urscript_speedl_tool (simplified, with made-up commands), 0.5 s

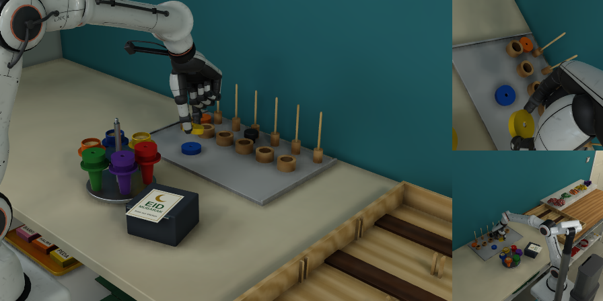R -82 655 1490, 8 97 -22, 29 19 94, 28, tips 21 33 176, 22 101 178, 9 64 89, -14 61 79, -31 59 72. Base. Camera 779, 0 44 90, 100 0 0

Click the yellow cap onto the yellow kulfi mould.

speedl(in_tool([0.091, -0.096, -0.044, 0.12, -0.01, 0.69]), a=5)
rq_move(231)
set_thumb([0.000, 0.000, 0.000])
set_index([0.000, 0.000, 0.000])
set_middle([0.000, 0.000, 0.000])
set_ring([0.000, 0.000, 0.000])
set_little([0.000, 0.000, 0.000])
set_base([0.000, 0.000, 0.000])
